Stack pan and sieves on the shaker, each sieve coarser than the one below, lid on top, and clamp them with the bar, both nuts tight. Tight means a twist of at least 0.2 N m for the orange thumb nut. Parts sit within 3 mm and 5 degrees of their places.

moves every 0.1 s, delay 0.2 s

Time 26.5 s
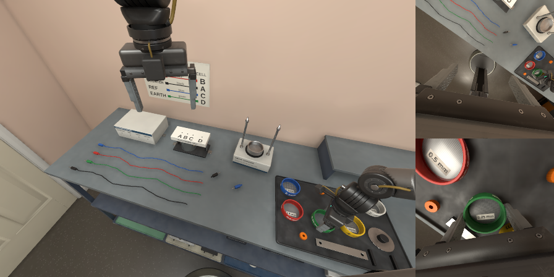C546 R620678304500600500568500574081e653565275 L479555326500600500600500509110e440468268

R481459516
R469466526e487490530
R459476535e478490547
R455482538
R454485539
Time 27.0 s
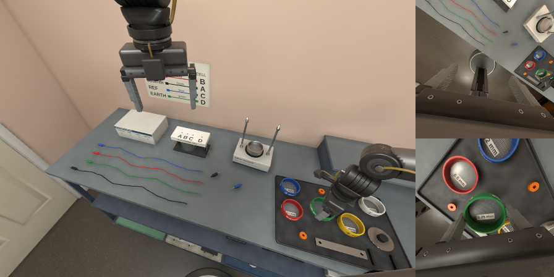C546 R611661311500600501568499574081e653559277 L479555326500600500600500509110e440468269

R453485539
R454485537
R454484537
R455485537
R455485538
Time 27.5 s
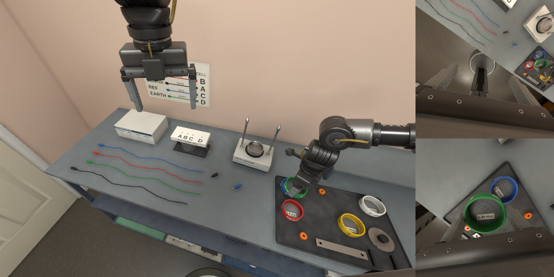C546 R589653330500600500568500574081e637556301 L479555326500600500600500509110e440468268

R455485538e456489534
R455485539
R457486540
R460489542
R471494545
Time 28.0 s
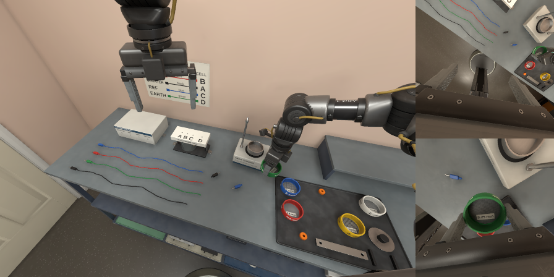C546 R567646349500600500568500574081e616552318 L479555326500600500600500509110e441468268

R485501548
R500508548
R511513547
R517515544
R518515541
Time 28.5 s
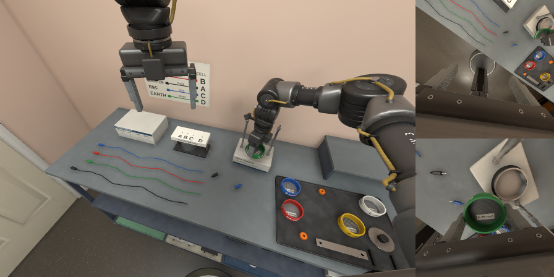C546 R558646371500600499568500574081e595553328 L479555326500600500600500509110e441468268

R514512532
R509508522
R505504511
R503501504
hold
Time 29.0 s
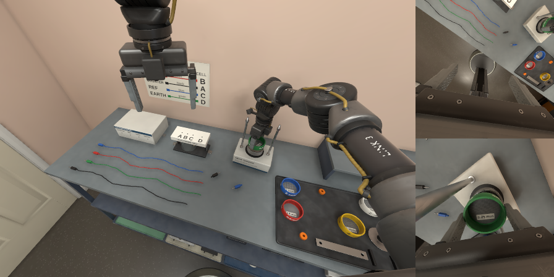C546 R564651387500600500568500574081e579560331 L479555326500600500600500509110e441468268

hold
hold
hold
R500503500
R500507500
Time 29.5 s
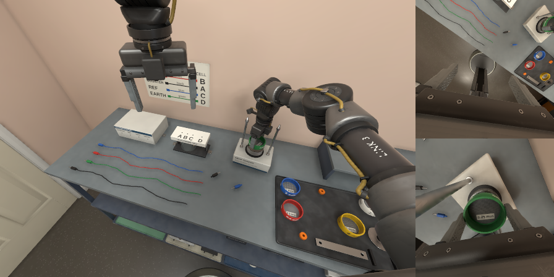C546 R564651388500600500567500574081e577560331 L479555326500600500600500509110e440468268

R500510499
R500510499
R500509500
R500507501
hold
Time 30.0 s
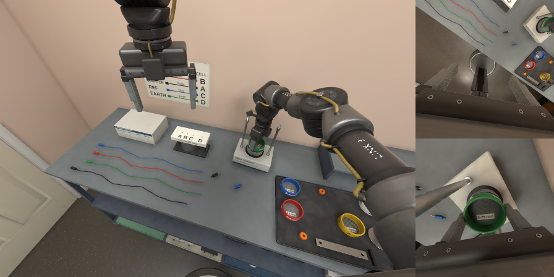C546 R565655388500600500568500574081e576563331 L479555326500600500600500509110e441468268

hold
hold
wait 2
R500500499
hold
R500500499
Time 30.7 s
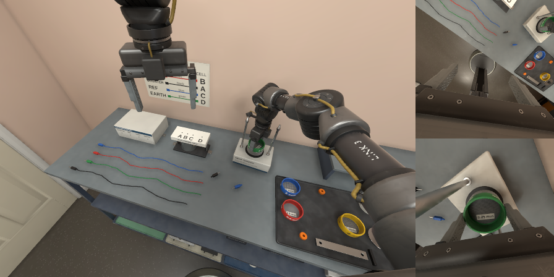C546 R564657388500600500567500574081e575564331 L479555326500600500600500509110e440468268

hold
hold
R500500500500500500513
R500499500
R500494499
R500487498
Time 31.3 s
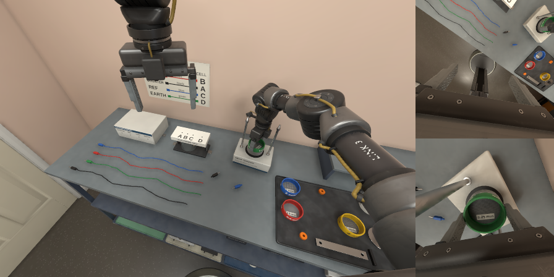C546 R565657388500600500568500574087e575564331 L479555326500600500600500509110e441468268

R497479493e518478500
R494475484
R488476469
R484479457
R483482450e538484490
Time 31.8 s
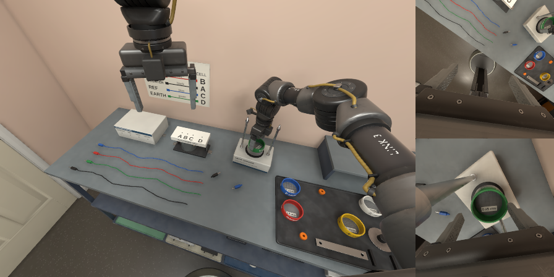C546 R563650385501600500567499574094e582557331 L479555326500600500600500509110e441468268

R487487448e532481491
R497496446e531486489
R508506447
R521516450
R529521456
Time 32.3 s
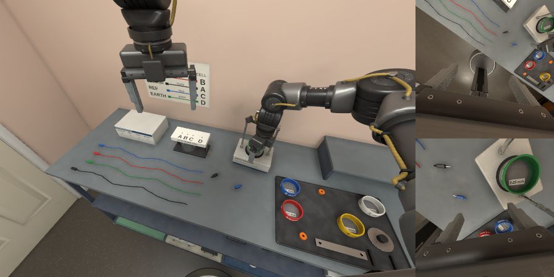C546 R558643359501600501567499574094e600549326 L479556326500600500600500509110e441468269

R533525460
R534526461
R533526461
R533525461
R533525461
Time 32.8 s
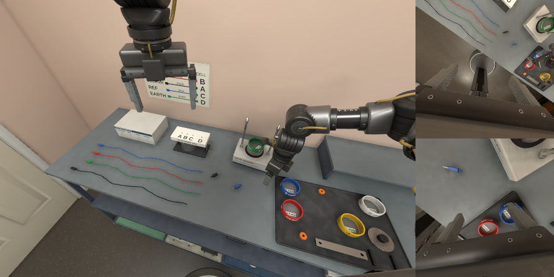C546 R572654338500600501568499574094e618555317 L479555326500600500600500509110e440468268

R533524461
R531523463
R527520468
R520515477
R513510485
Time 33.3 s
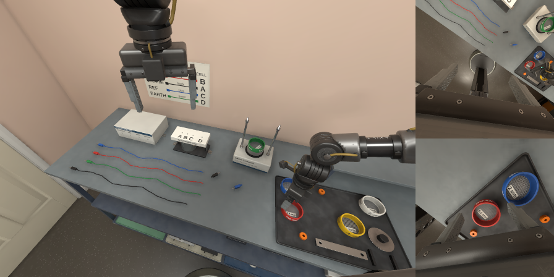C546 R588666320500600500568500574094e634563303 L479555326500600500600500509110e440468269

R505504493
hold
hold
R500500500
hold
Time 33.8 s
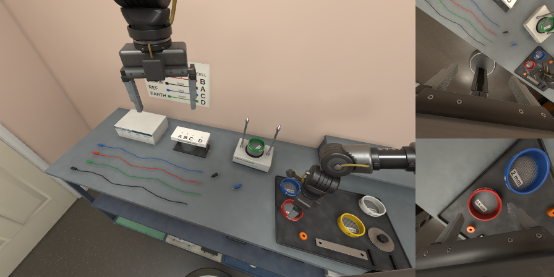C546 R593669314500600500568500574094e640565297 L479556326500600500600500509110e441468269

R500503500
R500507500
R499514501
R499521501
R499523502
R500519501
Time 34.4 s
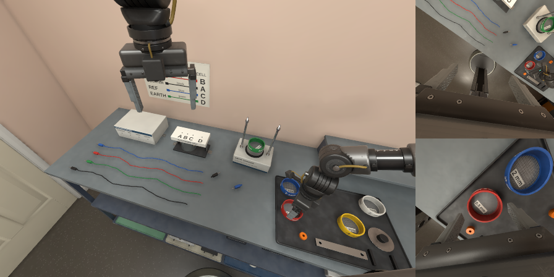C546 R593671314500600500567500574094e639567297 L479555326500600500600500509110e440468269

R500511500
R500505500
Re499499502
hold
R499499500500500500479
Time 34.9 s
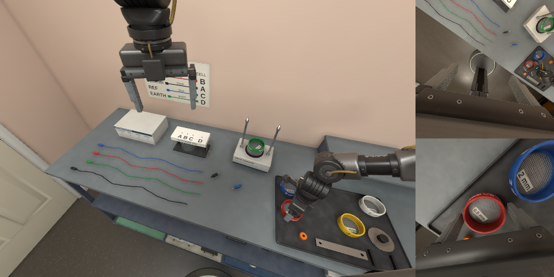C546 R592680315500600500567500574094e637572298 L479556326500600500600500509110e440468268

hold
hold
hold
R500500499
hold
